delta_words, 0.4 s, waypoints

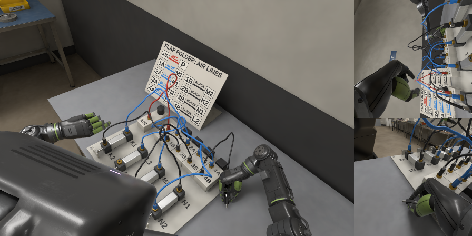R 234 819 385, -8 88 -47, -99 0 17, 1, tips 14 34 124, 17 56 126, 6 44 64, -10 41 57, -21 41 52. L -237 620 566, 56 35 75, -80 47 38, 17, tips 15 -24 125, 15 -70 125, 7 -44 74, -10 -40 66, -21 -39 59. Base. Camera 826, 4 71 70, 100 -6 0

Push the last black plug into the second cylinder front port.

R right 2 up 31 near 6 close 1t505532486i506468483m500500500r499500500l501500500 L right 0 open 1t500500500i500500500r500500500l500500500 B500500500
